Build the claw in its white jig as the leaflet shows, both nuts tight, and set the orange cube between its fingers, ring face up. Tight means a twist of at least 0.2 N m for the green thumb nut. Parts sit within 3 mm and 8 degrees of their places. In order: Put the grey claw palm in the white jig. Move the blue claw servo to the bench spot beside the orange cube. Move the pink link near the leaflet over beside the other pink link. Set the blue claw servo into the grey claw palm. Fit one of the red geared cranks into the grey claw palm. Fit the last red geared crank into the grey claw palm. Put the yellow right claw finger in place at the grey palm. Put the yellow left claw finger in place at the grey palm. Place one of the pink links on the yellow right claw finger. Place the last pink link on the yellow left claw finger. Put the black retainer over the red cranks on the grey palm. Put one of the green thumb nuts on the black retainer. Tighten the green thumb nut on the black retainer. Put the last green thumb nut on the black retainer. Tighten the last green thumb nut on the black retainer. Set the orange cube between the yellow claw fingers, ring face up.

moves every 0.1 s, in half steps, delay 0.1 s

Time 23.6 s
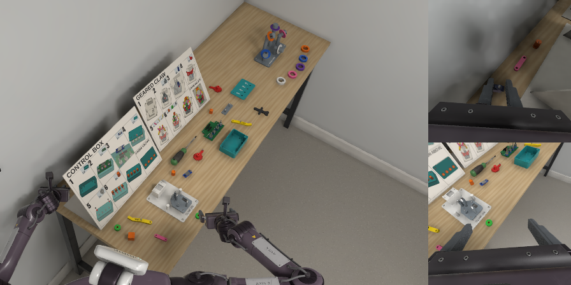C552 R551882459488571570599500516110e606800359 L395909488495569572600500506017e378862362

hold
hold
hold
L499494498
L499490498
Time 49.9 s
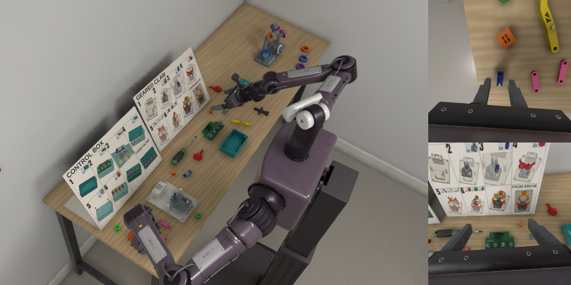C552 R551866590438571534548500588110e664785571 L488912428501600499563500578034e518823365

L503508500
hold
L502500499
hold
L502498499500500500466
L502498499
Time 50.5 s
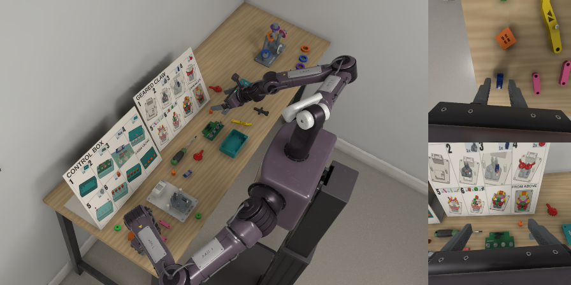C552 R551866590438571534548500588110e664784571 L488913429501600499563500578034e518823365

hold
hold
hold
hold
hold
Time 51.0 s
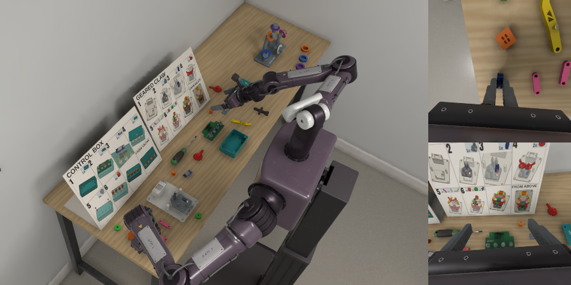C552 R551866590438571534548500588110e664784571 L488913429501600499563500578011e518823365

L502488499501504502500
L502472499501508502500e492478496
L500456497500518500500e485464497
L502444499500532500500e483456496
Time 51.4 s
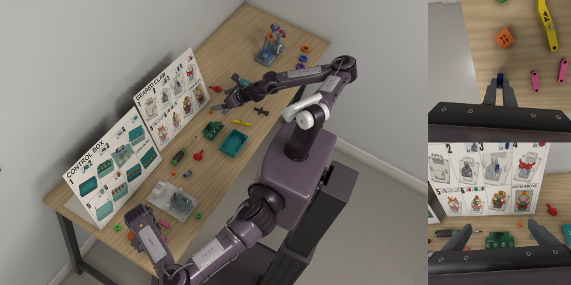C552 R551866590438571534548500588110e664785571 L488909429500600500566500575011e517818364

L503434500500546500500e485450494
L503428500499554498500e483444499
L508434509499558498500e481448505
L515442521500560500500e480456514
